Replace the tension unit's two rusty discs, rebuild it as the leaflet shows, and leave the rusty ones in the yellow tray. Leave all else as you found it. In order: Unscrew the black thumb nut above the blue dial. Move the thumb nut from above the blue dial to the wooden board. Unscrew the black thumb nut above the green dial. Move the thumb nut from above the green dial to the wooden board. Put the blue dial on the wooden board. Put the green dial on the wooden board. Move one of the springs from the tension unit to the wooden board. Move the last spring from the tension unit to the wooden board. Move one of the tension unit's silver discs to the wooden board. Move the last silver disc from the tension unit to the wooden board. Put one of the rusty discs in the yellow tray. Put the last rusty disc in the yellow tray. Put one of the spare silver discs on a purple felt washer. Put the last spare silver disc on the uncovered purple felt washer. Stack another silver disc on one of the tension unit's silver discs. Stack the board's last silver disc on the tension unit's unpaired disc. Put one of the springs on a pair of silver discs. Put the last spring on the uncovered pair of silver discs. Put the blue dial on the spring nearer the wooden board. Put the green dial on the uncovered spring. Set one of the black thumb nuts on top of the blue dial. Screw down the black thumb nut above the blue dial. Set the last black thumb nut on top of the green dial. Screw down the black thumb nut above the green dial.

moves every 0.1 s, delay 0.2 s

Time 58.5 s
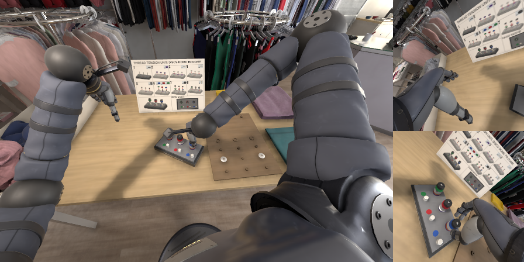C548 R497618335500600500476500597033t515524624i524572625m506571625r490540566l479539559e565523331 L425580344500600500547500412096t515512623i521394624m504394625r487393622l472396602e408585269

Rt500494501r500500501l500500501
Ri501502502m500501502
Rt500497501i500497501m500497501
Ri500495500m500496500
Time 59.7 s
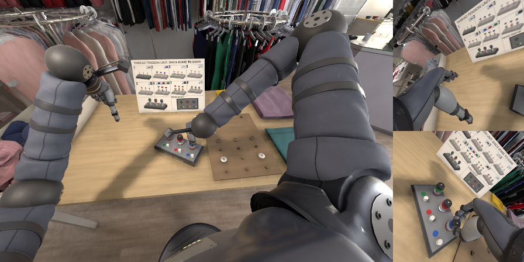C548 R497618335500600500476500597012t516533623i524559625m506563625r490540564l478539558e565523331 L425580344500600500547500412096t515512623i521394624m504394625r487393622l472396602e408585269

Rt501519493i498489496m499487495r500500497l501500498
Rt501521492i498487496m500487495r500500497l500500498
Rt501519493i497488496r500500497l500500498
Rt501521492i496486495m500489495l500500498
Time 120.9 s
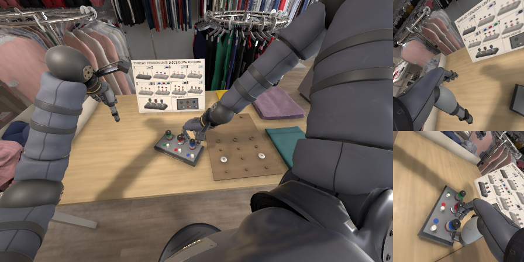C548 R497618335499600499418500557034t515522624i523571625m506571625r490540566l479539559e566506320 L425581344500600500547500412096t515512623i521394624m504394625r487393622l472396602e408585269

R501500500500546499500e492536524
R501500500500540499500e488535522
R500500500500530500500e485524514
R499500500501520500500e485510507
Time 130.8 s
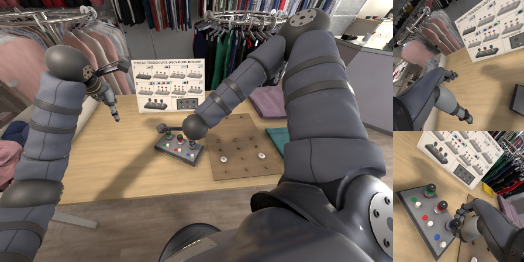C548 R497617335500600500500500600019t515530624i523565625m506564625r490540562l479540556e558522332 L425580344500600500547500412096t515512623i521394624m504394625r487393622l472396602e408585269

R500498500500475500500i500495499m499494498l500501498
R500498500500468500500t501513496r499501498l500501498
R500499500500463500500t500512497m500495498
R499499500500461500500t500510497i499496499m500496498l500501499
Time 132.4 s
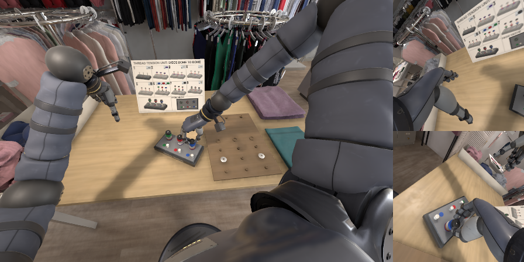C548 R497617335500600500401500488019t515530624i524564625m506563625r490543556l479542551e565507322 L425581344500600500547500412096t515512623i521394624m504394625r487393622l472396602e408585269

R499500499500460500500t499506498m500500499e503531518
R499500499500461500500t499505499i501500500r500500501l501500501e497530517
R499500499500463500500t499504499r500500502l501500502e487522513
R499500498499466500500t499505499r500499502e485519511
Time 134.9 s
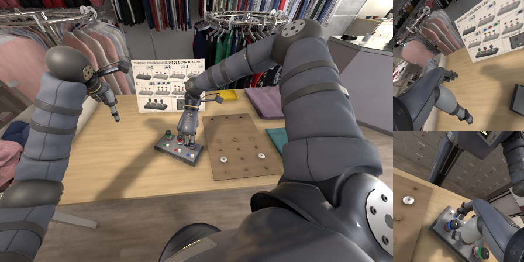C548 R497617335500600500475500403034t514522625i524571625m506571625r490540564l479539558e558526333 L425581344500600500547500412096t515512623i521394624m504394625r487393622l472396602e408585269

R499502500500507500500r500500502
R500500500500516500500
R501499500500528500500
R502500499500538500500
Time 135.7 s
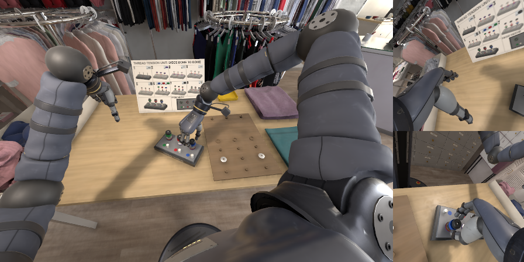C548 R497618335501600500419500441034t515522624i524571625m506571625r490540566l479539559e569522329 L425581344500600500547500412096t515512623i521394624m504394625r487393622l472396602e408585269

R499499499500550500500
R499499499500549500500
R499499500501541500500e479479490
R500499501501532500500e487491496
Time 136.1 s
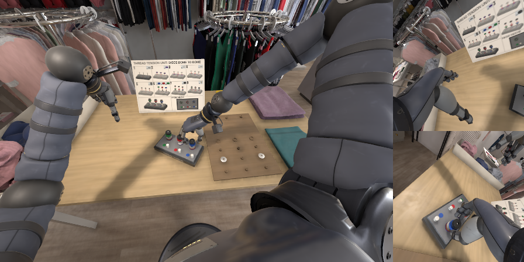C548 R496618335500600499401500514034t515522624i524571625m506571625r490540566l479539559e571511322 L425581344500600500547500412096t515512623i521394624m504394625r487393622l472396602e408585269

R501500501501528499500e493499501
R500500500501529499500e497506506
R499500500500538500500e500518514
R499500500500546500500e499530521
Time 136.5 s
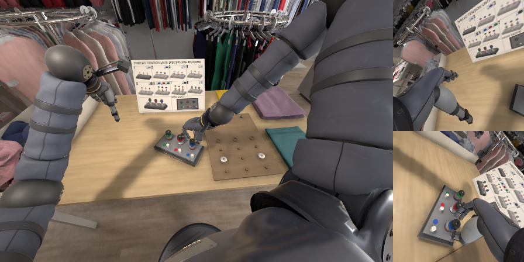C548 R497617335500600500420500561034t515522624i524571625m506571625r490540566l479539559e566505320 L425581344500600500547500412096t515512623i521394624m504394625r487393622l472396602e408585269

R500501499500546500500e493536524
R500500500500541500500e488535522
R500500501500531499500e485524515
R500500500500521499500e484511508
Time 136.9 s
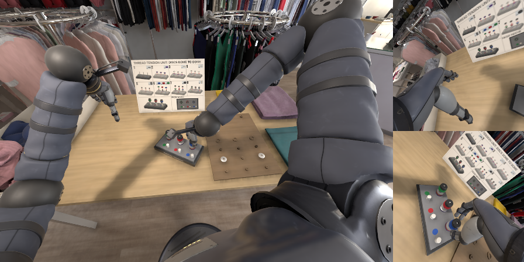C548 R497617335499600500474500597034t515522624i524571625m506571625r490540566l479539559e565517328 L425581344500600500547500412096t515512623i521394624m504394625r487393622l472396602e408585269

hold
R499499500501502500500
hold
R500500500500500500500t500504500i500496500m500496500
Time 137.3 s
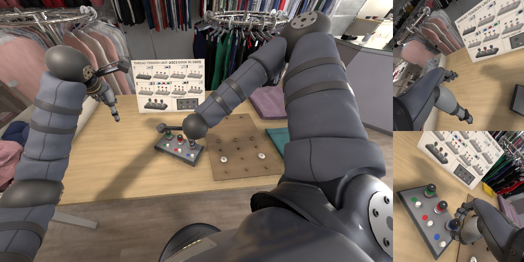C548 R497617335500600500500500600034t515522624i524571625m506571625r490540566l479539559e560523332 L425581344500600500547500412096t515512623i521394624m504394625r487393622l472396602e408585269

Rt500505499i500499500m500498500r500501499
R499500500t500501500r500501500
Rt500502500i500499500m500499500
Rt500508498i499495499m500496499r500500499l500500499
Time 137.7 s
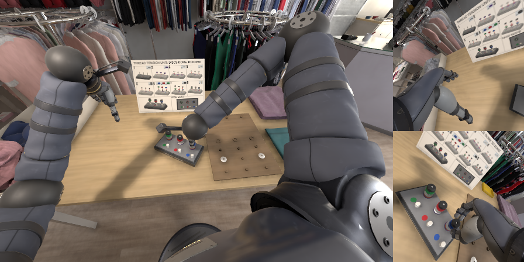C548 R497617335500600500500500600028t515526624i524569625m506569625r490540566l479539559e559523332 L425581344500600500547500412096t515512623i521394624m504394625r487393622l472396602e408585269

Rt499500500i500500501m501500500r499500500l500499500
Rt500504500i500499500m500498500r500500499l500500499
Rt501508498i500496499m500496499r500500497l500500498
Rt502516496i499492498m499492498l501500497
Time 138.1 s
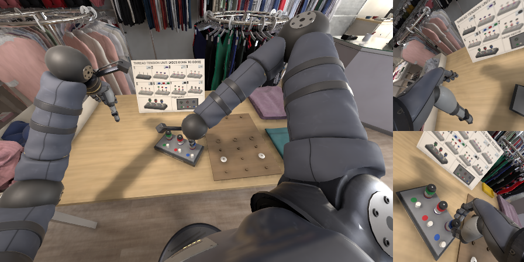C548 R496617335500600500500500600024t515529624i523568626m507567625r490540565l479539559e559523332 L425581344500600500547500412096t515512623i521394624m504394625r487393622l472396602e408585269

Ri499493498r500500497l501501497
Rt501514496m500492498r500500497
R500499500i499494499l500500498
R500498500500498500500t501512497i500495499m500493498r500500497l500500498
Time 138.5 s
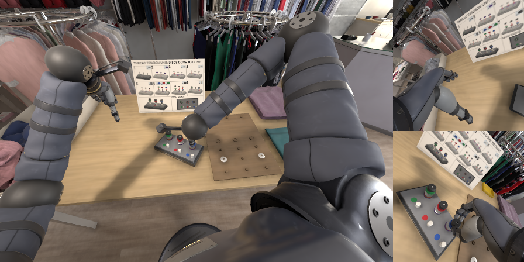C548 R497617335500600500500500600018t515532624i523564625m506565625r490540562l479540556e559523332 L425581344500600500547500412096t515512623i521394624m504394625r487393622l472396602e408585269

R501499500500492500500l500500498
R501499500500484500500t500510497i500496499m500494498r500501497l500501498
R500499500500475500500t499508497i499497499m500496498l500501498
R500500500500468500500t499507498i499498499
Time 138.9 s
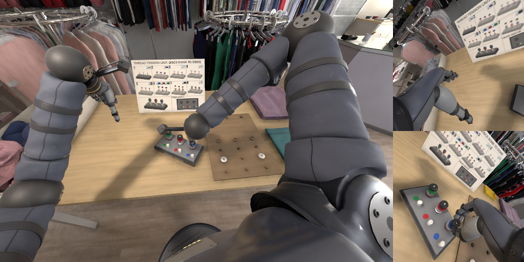C548 R497617335500600500491500600018t516531624i524564625m506565625r490540559l479540553e561523332 L425581344500600500547500412096t515512623i521394624m504394625r487393622l472396602e408585269

R500500500500464501500r499501499l500501499
R500500500500462501500t499509498
R500500500500460500500t499512496i500496499m500494498r499501499
R500500500500460500500t500514496i500495499m500493498r500501499
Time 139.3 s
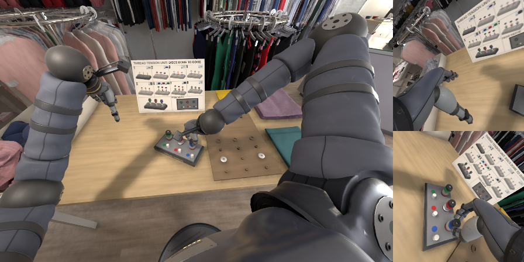C548 R497617335500600500445500583018t516531624i523564625m506565625r490542557l478541551e574524329 L425581344500600500547500412096t515512623i521394624m504394625r487393622l472396602e408585269

R499500500499460500500t500515495
R499500500499463500500
R498500500500470501500i499494498m499492497
R498499501500477501500i499494499e466477494
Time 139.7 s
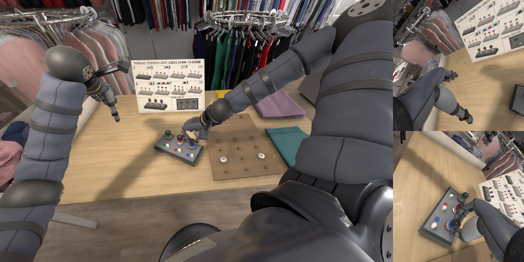C548 R497617335500600500407501537017t516532624i524563625m507564625r490543556l478542551e579517323 L425581344500600500547500412096t515512623i521394624m504394625r487393622l472396602e407585269

R498499500500479500500e480490499
R498500500500476500500t499515496i499496499m500494498e490500503
R499500500499469500500t498514496i499497499m500495498e493507507
R499500499500463500500t498512496i499498499e495513511
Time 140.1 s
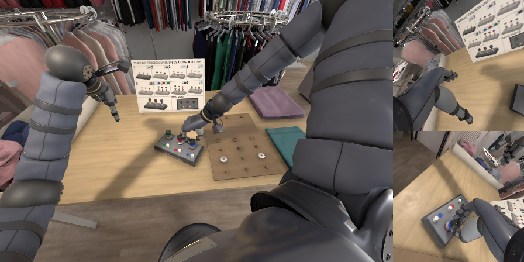C548 R497617335500600501400500500017t516531624i524562625m506563625r490543556l478542551e566506321 L425581344500600500547500412096t515512623i521394624m504394625r487393622l472396602e408585269

R498500499500461500500t498511497m500495498e500521515
R498500499499460500500t498510497m500496498e503528517
R499500499500460500500t499513496e502532518
R498500499500462500500m500495498e496530517
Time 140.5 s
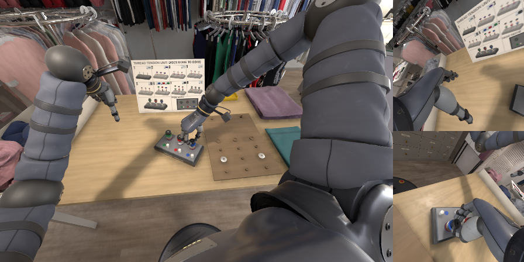C548 R497617335500600500415500447018t515530624i523563625m506563625r490543556l478542551e565511325 L425581344500600500547500412096t515512623i521394624m504394625r487393622l472396602e408585269

R498500499500464500500t500514496i500497499e485521513
R498500499500468500500t500515496i500496499m500493498e481513509
R498500498500476500500e486512507
R498500498500485500500e493511506
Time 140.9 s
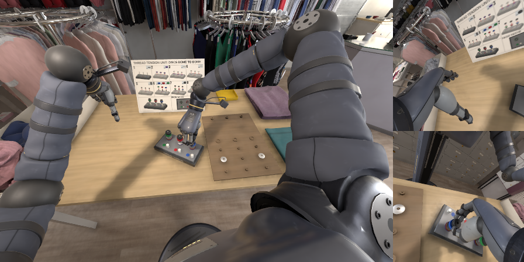C548 R497617335500600500457500410017t515531624i523563625m506564625r490543556l478542551e562523331 L425580343500600500547500412096t515512623i521394624m504394625r487393622l472396602e408585269

R498499498500493500500t500513496m500494497e497506503
Rt499511497i499498500m500495498
Rt499509497i500499500
Rm500496499
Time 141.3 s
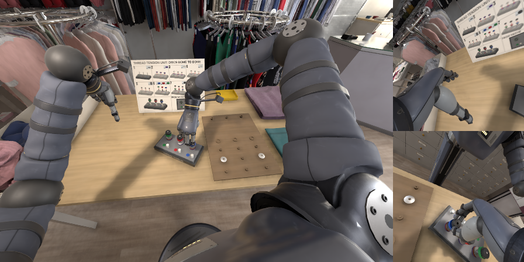C548 R497617335500600500476500403017t515531624i524563625m506564625r490543556l478542551e559526333 L425581343500600500547500412096t515512623i521394624m504394625r487393622l472396602e408585269

Rt499508498
hold
R498499499t500509498
R498497499t500508498
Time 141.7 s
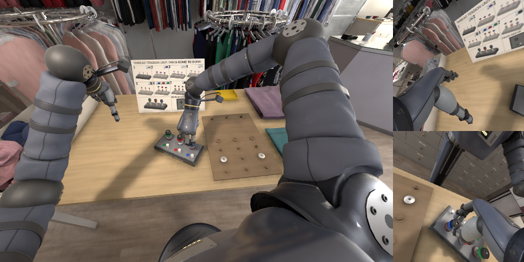C548 R497617335500600500476500403018t514530624i524563625m506564625r490543556l478542551e559526333 L425580343500600500547500412096t515512623i521394624m504394625r487393622l472396602e408585269

R498496499i499500500m500497499
R499495499t500506499
R499494499
R499493499t500507498r500500501
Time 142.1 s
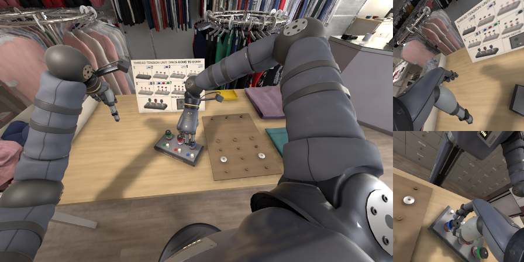C548 R497616336500600500476500403018t515530624i523563625m506564625r490543556l478542551e559526333 L425580344500600500547500412096t515512623i521394624m504394625r487393622l472396602e408585269

R500493499t499503499i500501500m501498499l500500501
R501495500r500499502l501499502
R501497500t499504499i500499500m500497499r500499503l501499502
Rt500506498i500498499m500496498r500500502
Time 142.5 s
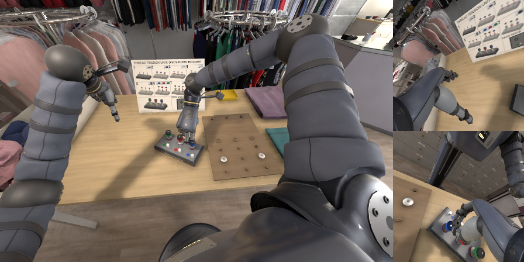C548 R497613335500600500476500403019t514531624i523565625m506565625r490542557l478542552e560524333 L425580344500600500547500412096t515512623i521394624m504394625r487393622l472396602e408585269

Ri500497499r500501500
Rt501507498m500495498r500501498l500500499
Rt501510497i500497499m499494498
Rt501511497i499496499m499493498l500501498
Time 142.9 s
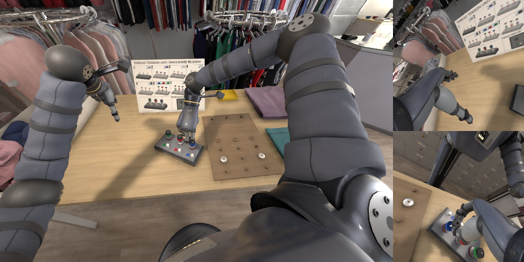C548 R497612335500600500476500403019t514531624i523564625m507565625r490542559l479541553e560524332 L425580344500600500547500412096t515512623i521394624m504394625r487393622l472396602e408585269

R501500501500501500500r500501498
R502500503500503500500
R502499504500505500500
R502499505500507500500
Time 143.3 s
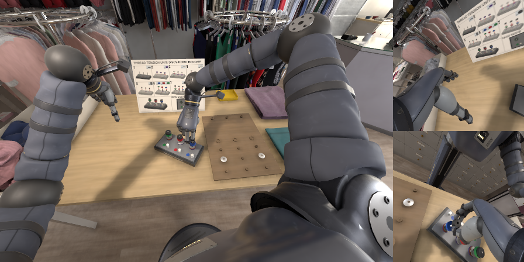C548 R497612336500600500474500403018t515531624i523564625m506565625r490543556l478542551e560524332 L425580344500600500547500412096t515512623i521394624m504394625r487393622l472396602e408585269

R503499507500509500500
R504500508500511500500
R505500509500514500500
R506500509500515500500
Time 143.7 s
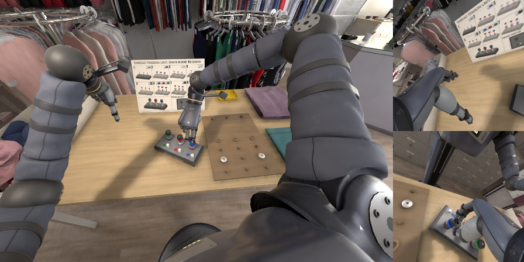C548 R498612338500600500463500407018t515531624i523564625m506565625r490543556l478542551e563524332 L425580344500600500547500412096t515512623i521394624m504394625r487393622l472396602e408585269

R506500510500516500500
R506500511500517500500
R506500512500517500500
R507500513500517500500e516502496
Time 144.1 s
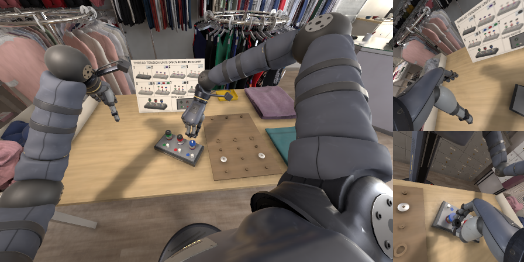C548 R501612343500600500442500419018t515531624i523564625m506565625r490543556l478542551e568524331 L425580344500600500547500412096t515512623i521394624m504394625r487393622l472396602e408585269

R506500513500517500500
R506501512500517500500
R506500512501517500500
R505500512501517500500
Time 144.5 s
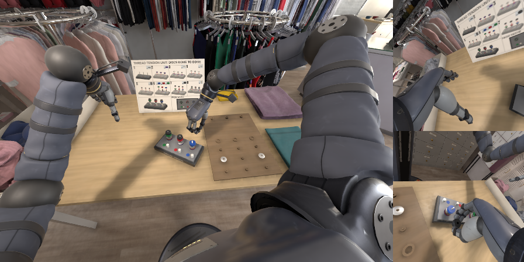C548 R504613349500600499423500437018t515531624i523564625m506565625r490543556l478542551e574524329 L425581344500600500547500412096t515512623i521394624m504394625r487393622l472396602e408585269

R505500512500517500500
R506500512500517500500t501509498
R506500513500517500500
R505500512500517500500
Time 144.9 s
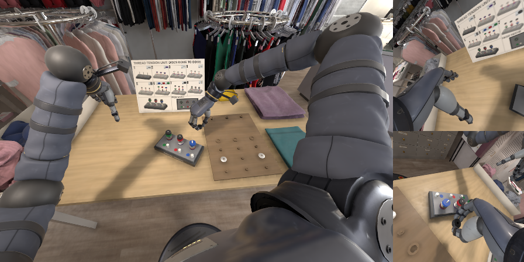C548 R506613354500600500409500459018t515531624i523564625m506565625r490543556l478542551e579523327 L425581344500600500547500412096t515512623i521394624m504394625r487393622l472396602e408585269

R505499512501517500500
R506499511501517500500i500497500
R507500511500517500500t500509498i500498500m500495498
R507500511500517500500t500508498
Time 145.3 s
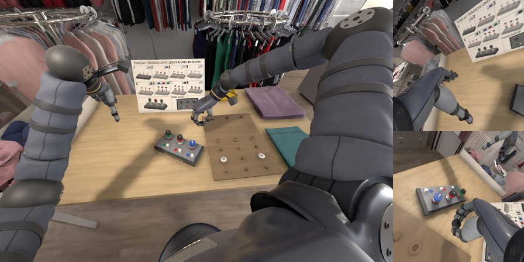C548 R508613360500600500401500485018t515531624i523563625m506564625r490543556l478542551e582521324 L425581344500600500547500412096t515512623i521394624m504394625r487393622l472396602e408585269

R507500512500517500500t500507498
R507500513501517500500t500505498i500499499m500496498
R506500512501517500500t500505499r499499501l500500501
R506500512500517500500t500506499
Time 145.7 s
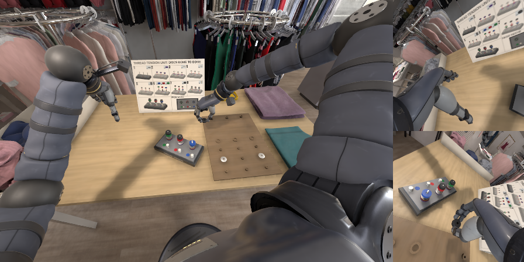C548 R512613365500600500401500511018t515531624i523564625m506564625r490543556l478542551e583518322 L425581344500600500547500412096t515512623i521394624m504394625r487393622l472396602e408585269

R506501512500517500500t500509498i499497500m500495499
R506500513500517500500t500511497m500494498
R507500512500517499500t500510497r500501499l500500499
R507501511500517499500t500508498i500497499
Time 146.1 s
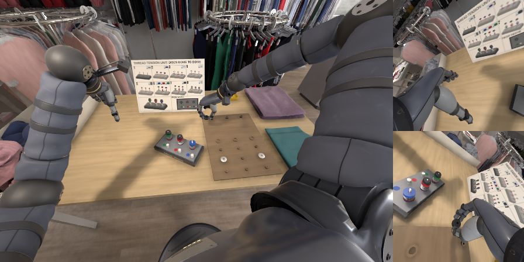C548 R514613371499600500407499537018t515531624i523564625m506565625r489542557l478542552e581515321 L425581344500600500547500412096t515512623i521394624m504394625r487393622l472396602e408585269

R505502511501517500500t500506498i500498499m500495498
R505503511501517500500t500505499l501500500
R505504510500517500500i500499500m500496499r500500501l501500501
R505504509500516500500t500507499r500499501
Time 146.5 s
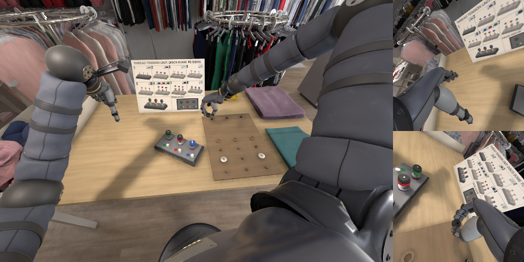C548 R517614376500600500420499560018t515531624i523564625m506564625r490543556l478542551e576511320 L425581344500600500547500412096t515512623i521394624m504394625r487393622l472396602e408585269

R505505508500514500500t500507498
R504505508500512499500t500505498
R503504507500508499500t500503499r500500501l500499501
R502504507501506500500r500500502
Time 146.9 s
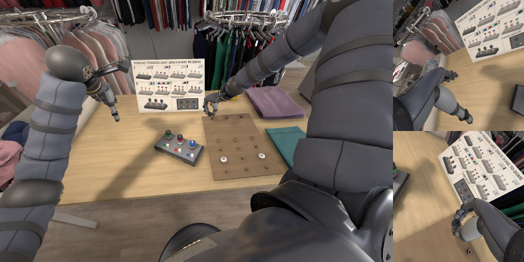C548 R520616380500600500436500577018t515531624i524564625m507565625r490542557l478542552e569508321 L425581344500600500547500412096t515512623i521394624m504394625r487393622l472396602e408585269

R503504506501506500500t500505499l501499502
R504505507500507500500t500506499l501500501e497504504
R505508508500509500500e499507506
R505512509500511500500e497509507
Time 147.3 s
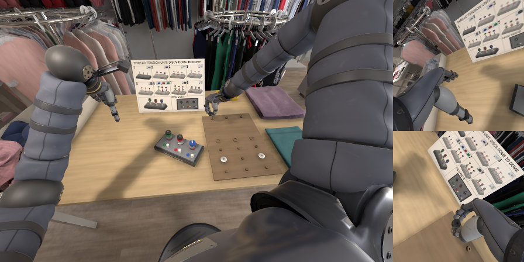C548 R521618383500600501445500583019t515530624i524564625m507564625r490542559l479541554e565508322 L425581344500600500547500412096t515512623i521394624m504394625r487393622l472396602e408585269

R505513510500512500500t500504499m500497499e496511508
R504512511500512500500r500499500e496511508
R503513510500511500500r500499501l500500501e495511508
R503512508500510500500t500504499e496511507
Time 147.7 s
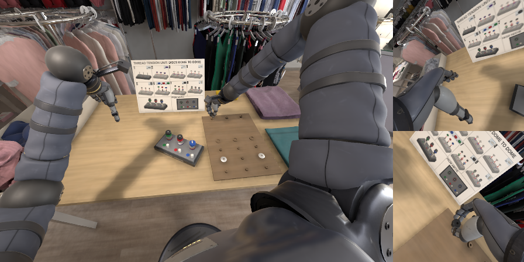C548 R523623387500600500460500591019t515530624i524564625m507565625r490542559l479541554e564512325 L425581344500600500547500412096t515512623i521394624m504394625r487393622l472396602e408585269

R502509506500508500500t500503499i500500499l500499501e497509505
R502507505500506500500r500500501e499507504
R501505504500504500500t500505499e502506503
R501503502t501506498i500499500
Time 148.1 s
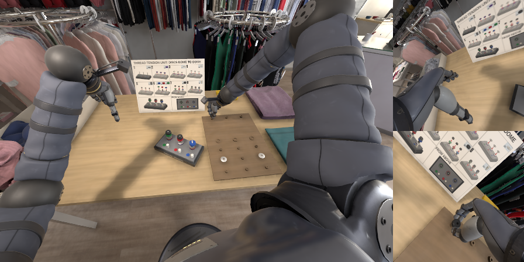C548 R524628391500600500473500596019t515530624i524564625m507564625r490541560l478540555e562516328 L425580344500600500547500412096t515512623i521394624m504394625r487393622l472396602e408585269

R501501500t501510498i499497500m500495498r500501498l500501499
Ri499496500m499494498l501501498
Ri499496499r500501497
Rt500507498i500497499r500501497l500501498
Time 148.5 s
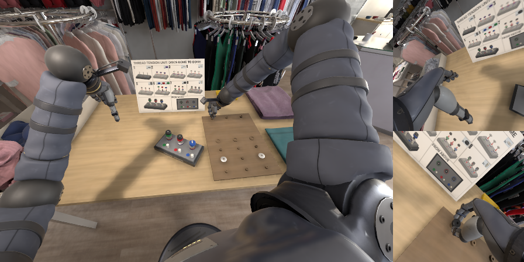C548 R524629392500600500475500597018t516531624i523564625m507565625r490542560l478540554e562518329 L425581344500600500547500412096t515512623i521394624m504394625r487393622l472396602e408585269

R500501500t500504499i500499500m500496499
R500503500t499503499m501497499r500499500
R500504500r500499502l501499502e507506502
R500504500i500499500e509507502
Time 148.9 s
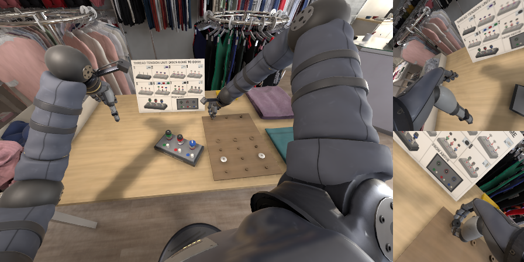C548 R524629392500600500475500597018t516531624i523564625m506564626r490543557l478542552e562518329 L425581344500600500547500412096t515512623i521394624m504394625r487393622l472396602e408585269

R501504500t500503499m500498499r500500502e508507502
R501505499i500500499r500499502l500499502e508507501
R500504499t500502499r500499502e506506501
Rt500504499l500500502
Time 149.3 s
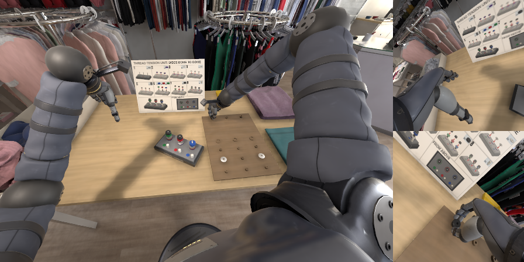C548 R525631392500600500475500597019t515530624i524564626m507565625r490542560l479540554e565521330 L425581344500600500547500412096t515512623i521394624m504394625r487393622l472396602e408585269

Rt500507499i500499500m499496499l500500501
Rt501511498i499497500m499494498r500501498l500501498
Rt501511497i499496499
Rt500506498i500498499m500496498r500500499l500500499
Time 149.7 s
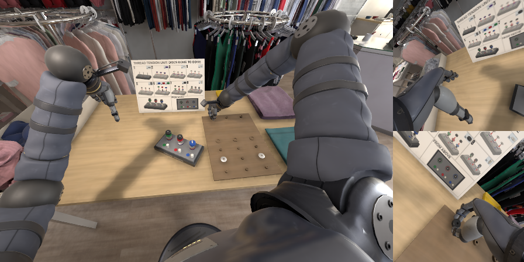C548 R525632391500600500475500597019t515531624i524564625m506565625r490541561l479540556e567523330 L425581344500600500547500412096t515512623i521394624m504394625r487393622l472396602e408585269

Rt500499500i501500500m501500500r500499501l500500502
Rt500498500i500502500m500502500l500500502
Rt500497500i500503500m500503500r500500501l500500501
Rt500497500i500503500m500503500
